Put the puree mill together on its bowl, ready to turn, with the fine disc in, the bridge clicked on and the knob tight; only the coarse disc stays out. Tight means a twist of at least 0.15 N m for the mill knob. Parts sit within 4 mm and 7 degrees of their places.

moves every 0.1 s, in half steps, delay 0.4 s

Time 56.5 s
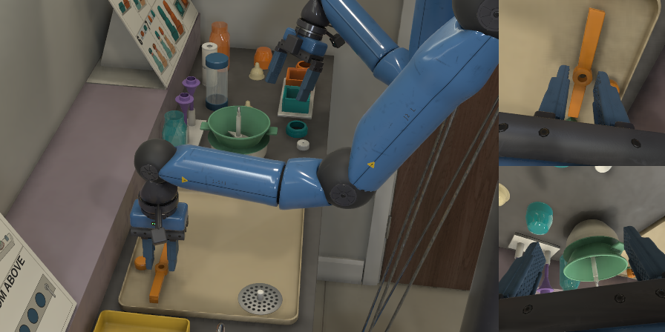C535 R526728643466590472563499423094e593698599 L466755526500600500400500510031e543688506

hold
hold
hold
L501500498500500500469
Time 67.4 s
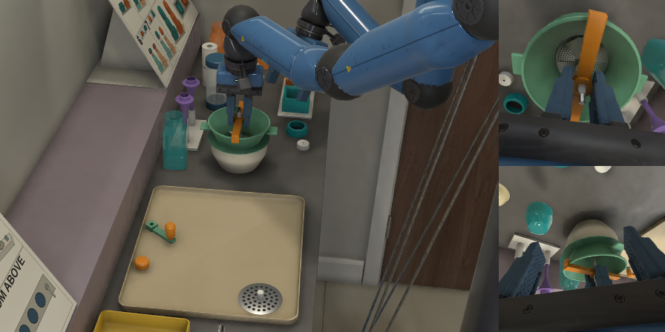C535 R526728643466590472563499423094e593698599 L500735619499600500400499510023e545667553

L500514500
hold
L500500500
hold
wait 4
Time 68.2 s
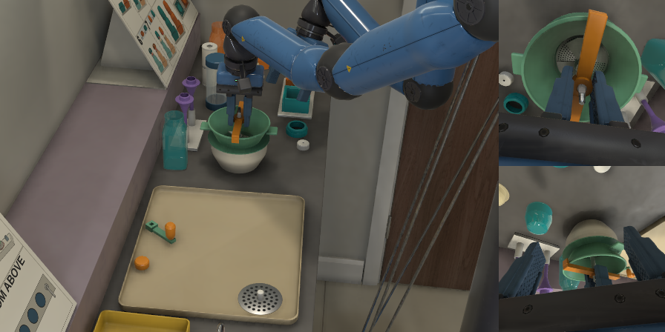C535 R526728643466590472563499423094e593698599 L500735619499600500400499510023e545667553

hold
L500498500
L500496500
L500494500
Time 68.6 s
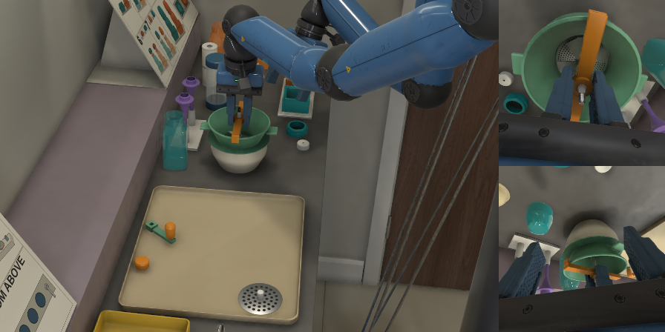C535 R526728643466590472563499423094e593698600 L500735619499600500400499510023e545667553

L500492500
hold
L501498498
hold
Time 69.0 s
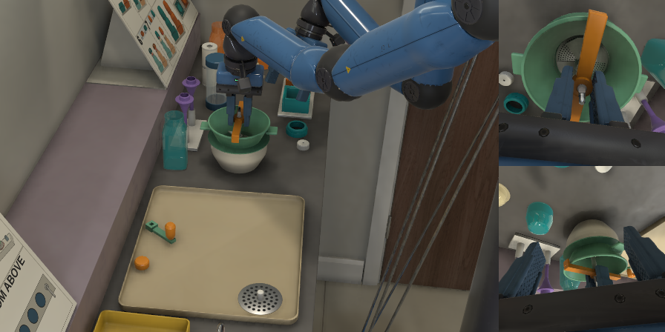C535 R526728643466590472563499423094e593698599 L500735619499600500400499510023e545667553

hold
hold
hold
L500500500
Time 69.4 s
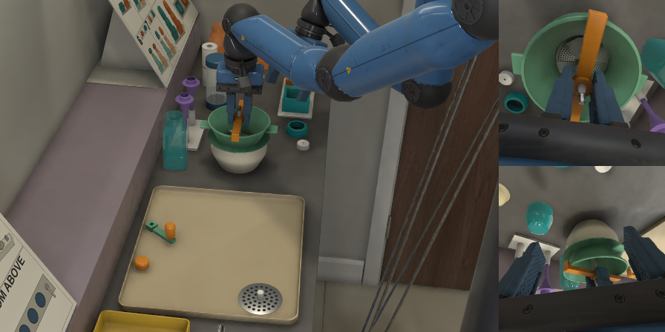C535 R526728643466590472563499423094e593698599 L500734619499600500400499510023e545667553

L499504502
hold
L500502500
hold
L500504500
hold
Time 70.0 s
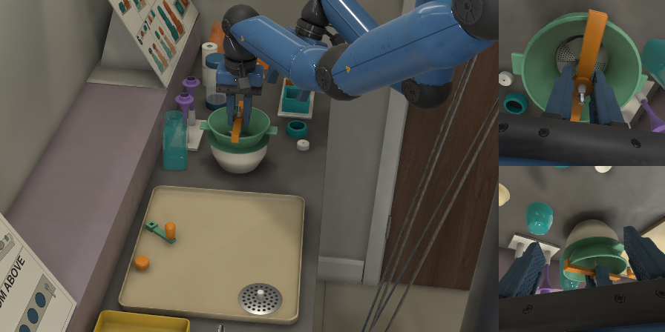C535 R526728643466590472563499423094e593698599 L500735619500600500400500510023e545667553

L500500500
hold
hold
hold
hold
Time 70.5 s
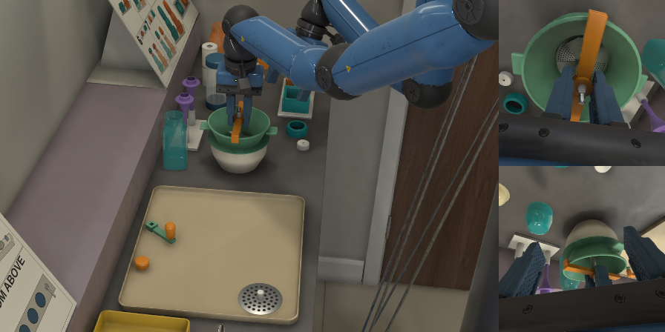C535 R526728643466590472563499423094e593698599 L500735619499600500400499510023e544666553

hold
L500500500500500500515
hold
hold
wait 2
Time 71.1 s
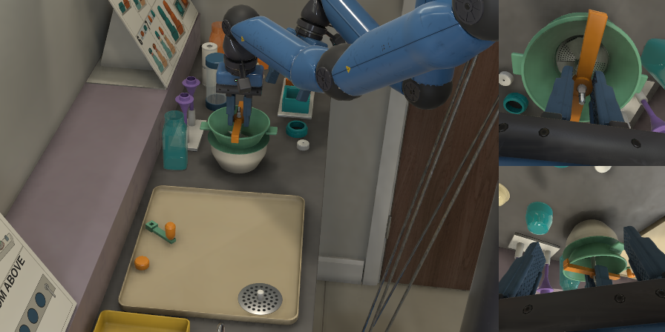C535 R526728643466590472563499423094e593698599 L500735619499600500400499510023e545667553

hold
hold
hold
hold
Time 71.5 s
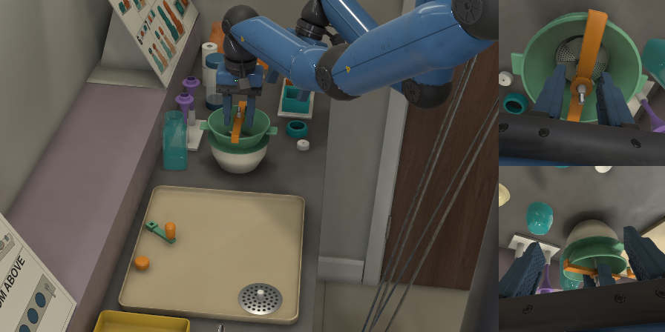C535 R526728643466590472563499423094e593698599 L500735619499600500400499510038e545667553

L500484500
L501460498
L501448498
L502450501
L502466501
L500486500
hold
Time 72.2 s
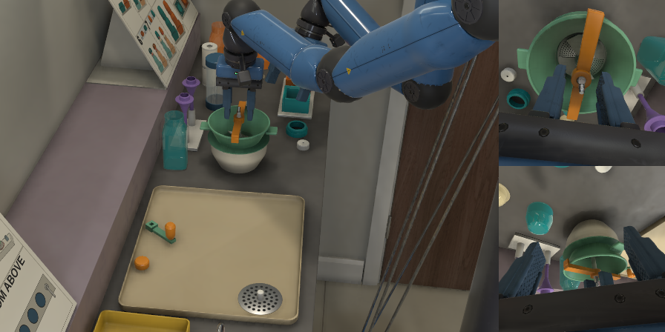C535 R526728643466590472563499423094e593698599 L500729619499600500400499510038e545667552

hold
R501498498497500503500 L494500486500504500500
R501496498496500507500 L485500471500508500500
R499494498493500509500 L482500462500512500500
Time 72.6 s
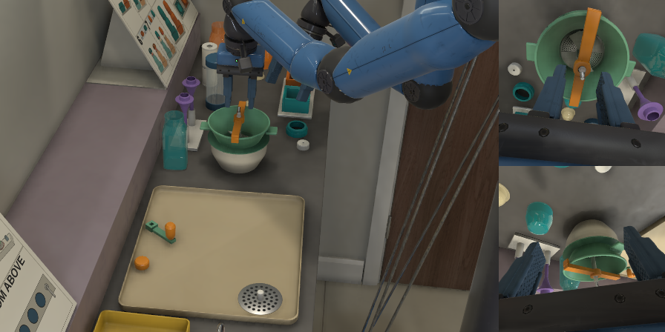C535 R526728643466590472563499423094e593698599 L500723619499600500400499510038e545668552

R499492496493500509500 L481500455501512498500
R499494496493500510500 L479502450501512498500
R497494495490500512500 L476502445498514499500
R497494497490502512500 L475502443498516499500
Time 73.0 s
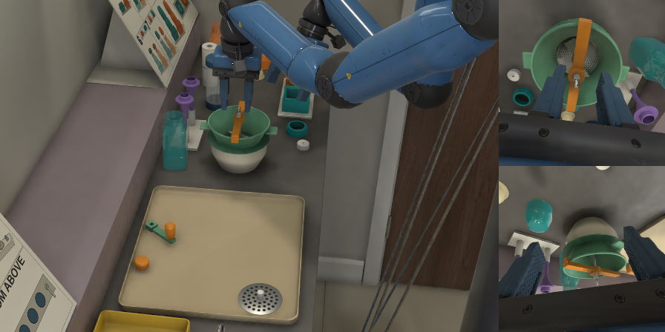C535 R526728643463588470563500423094e593698599 L498723615499600500401499514038e545669550

R499492498490502514500 L473504442500516500500
R499492496488500513500 L473506440500516500500
R499492496488500513500 L473506440500518500500
R499492498490500514500 L473506440498518499500
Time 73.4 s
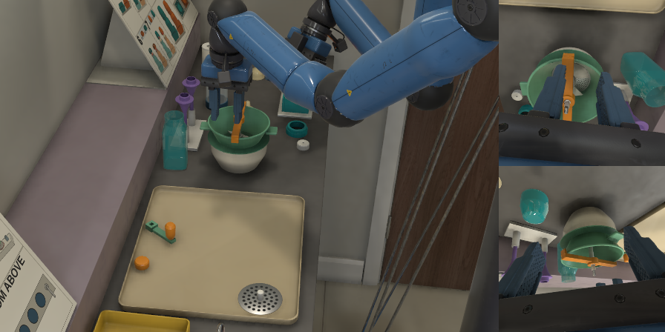C535 R525726642456582464563500422094e594698598 L493724603500600500403500524038e544674543

R499490498489500516500 L470506437498518499500
R499490496487500515500 L469506435500518500500
R499490496488500513500 L467508432500518500500
R499490496490500514500 L466512430500518500500
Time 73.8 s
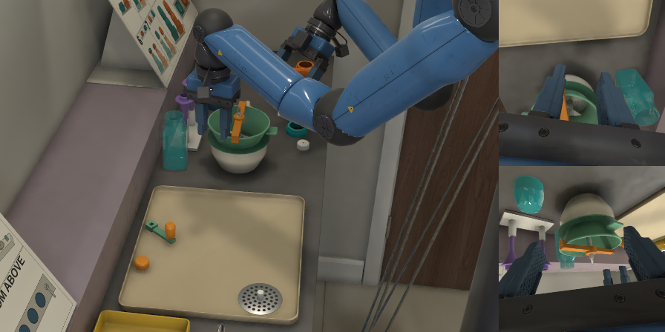C535 R525725641448574458563499422094e593698598 L487725590500600500407500537038e543678536

R499490498489502516500 L464516428499520502500
R499492496487502515500 L466522428499520502500
R499492496488500513500 L467526432500518500500
R499492498490500514500 L473530442500516500500
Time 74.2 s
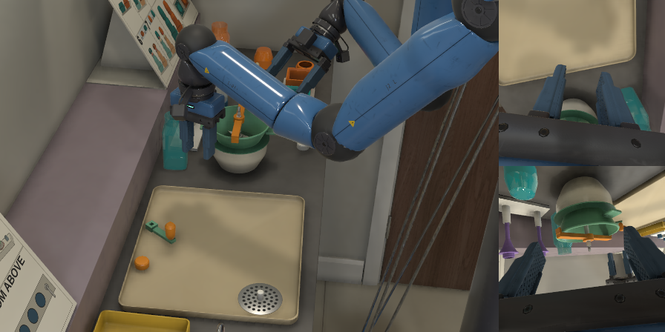C535 R525722640440564452563500422094e593698597 L479727576501600500413501550038e542681528

R501490498490500514500 L478530452500514500500
R501490498490500512500 L484530462498510499500
R501492498490500512500 L487530471499506502500
R501494498491500510500 L491534481
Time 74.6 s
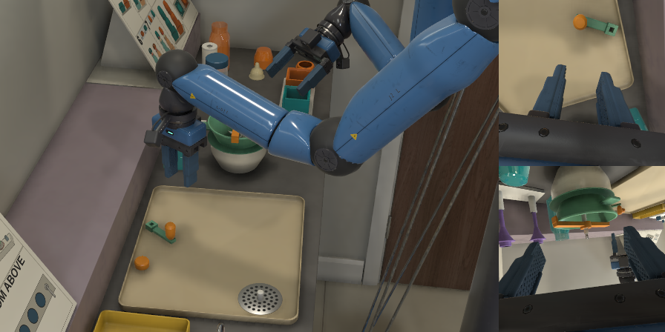C535 R524721640433552447562500422094e593698597 L472732560501600501422500562038e540683521

R501492498493500509500 L493538488500502500500
R501494498493500509500 L496540491
R501496498493500509500 L499536496
L501522498
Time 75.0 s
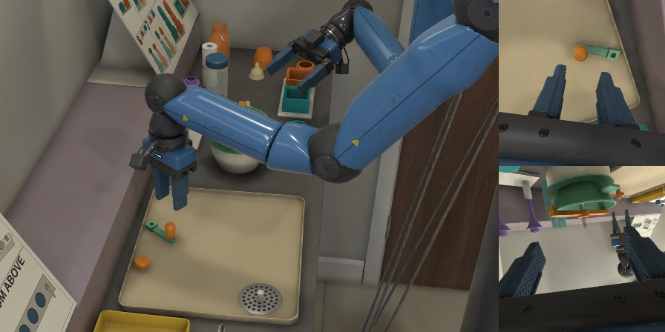C535 R524719639429541444562500422094e592698597 L468739552500600500426500567038e540684517

R500498500
hold
hold
L502506501
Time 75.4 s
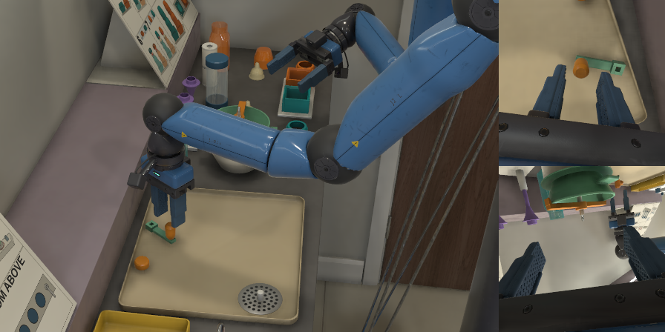C535 R524718639426534442562500422094e592698597 L468748551501600500426501568038e539684517

L500512500
L500516500
L500518500
L498520499499500502500
L499522498
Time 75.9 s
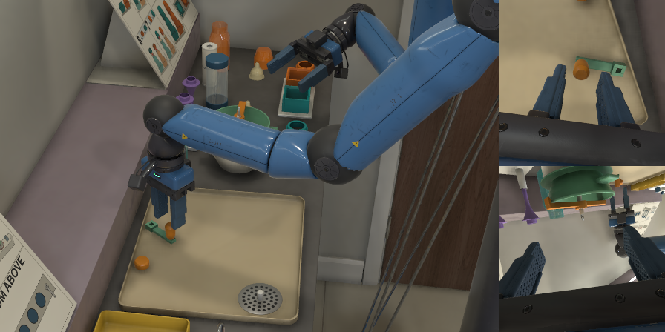C535 R524718639426534442562500422094e592698597 L468748551501600500426500568038e539684517

L501520498
L502518501
L500516500
L502514499
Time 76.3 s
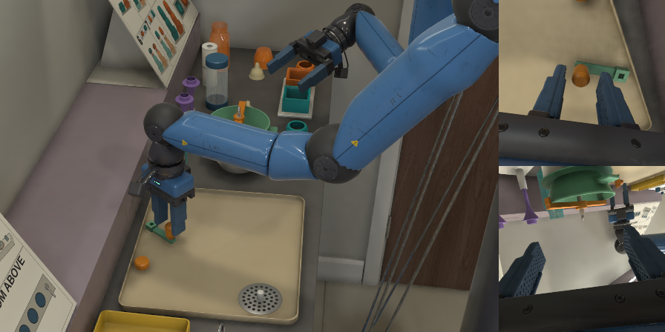C535 R524718639426534442562500422094e592698597 L467753551500600500426500568038e539684517

hold
L502502501
L500500500
hold
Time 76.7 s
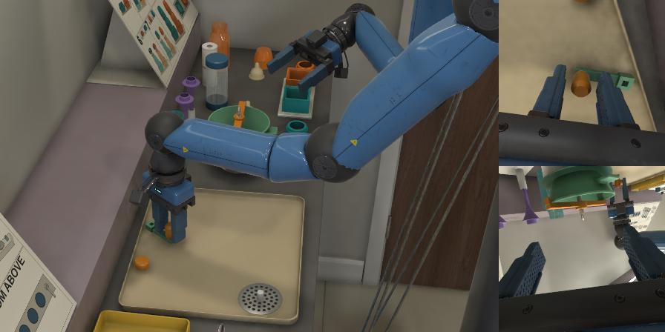C535 R524718639426534442562500422094e592698597 L468757551500600500426500568038e539684517

L500500500500500500462
hold
hold
hold
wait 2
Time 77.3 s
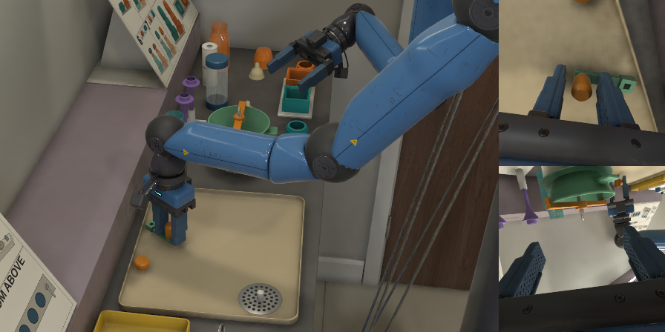C535 R524718639426534442562500422094e592698597 L468758551500600500426500568038e539684517

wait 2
L502482501
L504466501
L504460501
L506458502
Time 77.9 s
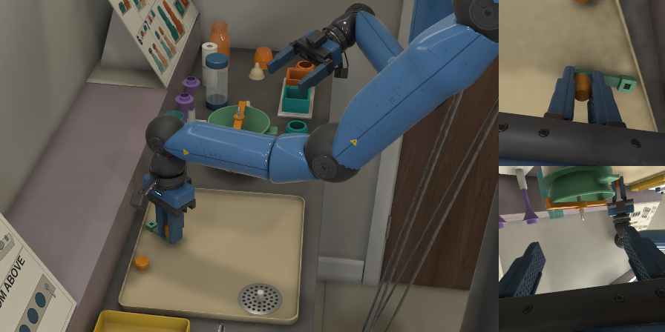C535 R524718639426534442562500422094e592698597 L468758551500600500426500568020e538684517

L509458505500498500500
L510460507
L515460513500496500500
L519460520500492500500
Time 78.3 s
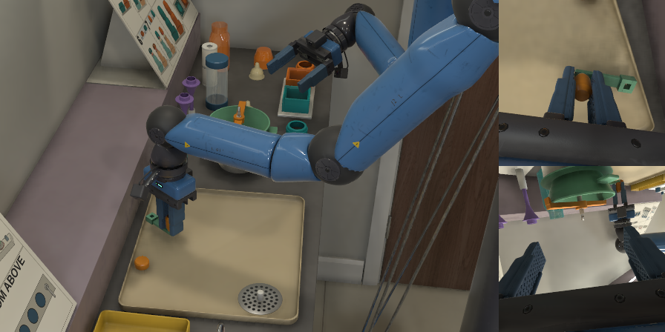C535 R524718639426534442562500422094e592698597 L468752551500600500426500568020e540685516

L527460530500486500500
L531460536501482498500
L536458543501478498500
L536458550500474500500
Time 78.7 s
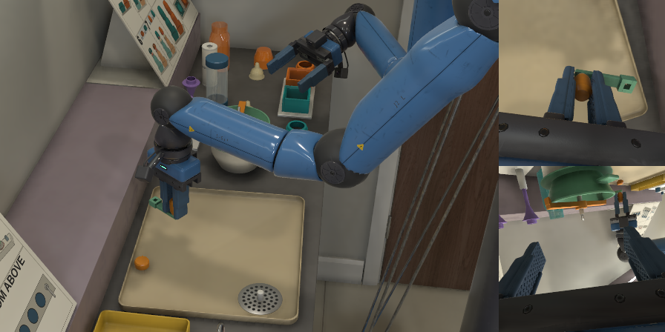C535 R524718639426534442562500422094e592698597 L471743552499600500425499566020e542686516

L539462553500472500500
L542464556501470498500
L544470558501472498500
L542476558500474500500
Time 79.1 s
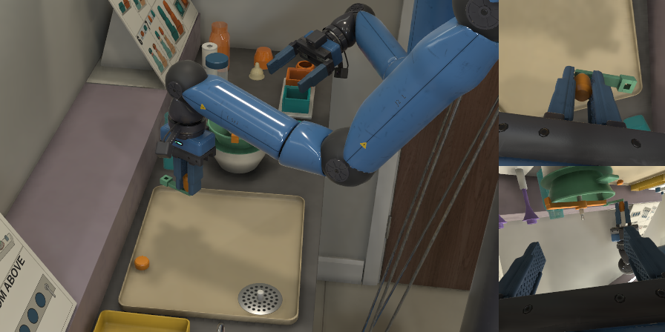C535 R524718639426534442562500422094e592698597 L477734560500600500417500556020e545687519

L541480555500476500500
L537482554500478500500
L536484556500478500500
L538486557501478498500
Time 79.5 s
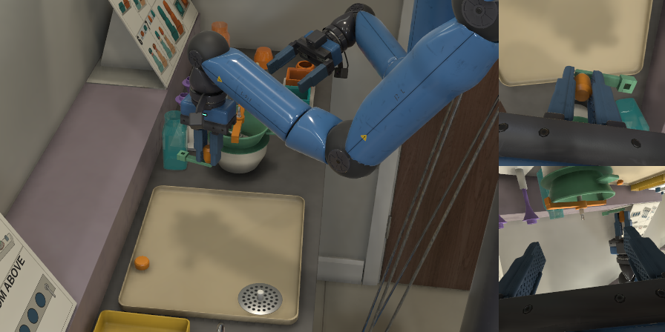C535 R524718639426534442562500422094e592698597 L487726573500600500407500536020e547686524

L540488557501478498500
L539488559502480501500
L537490558502482501500
L534492555500484500500
